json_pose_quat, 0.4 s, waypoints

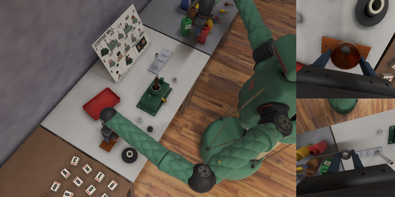R 509 -302 242, 0 0 -100, 38 93 0, 34. L 910 366 57, 0 0 -100, 38 92 0, 85. Camera 691 897 1384, 4 -51 -86, -99 -15 4
{"right": {"position": [0.509, -0.302, 0.242], "rotation": [0.000, -0.191, -0.982, 0.000], "gripper": 0.034}, "left": {"position": [0.910, 0.366, 0.057], "rotation": [0.001, -0.194, -0.981, 0.001], "gripper": 0.085}}

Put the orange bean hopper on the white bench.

{"right": {"rotation": [0.001, -0.191, -0.982, 0.000], "gripper": 0.000}, "left": {"position": [0.910, 0.367, 0.054], "gripper": 0.074}}
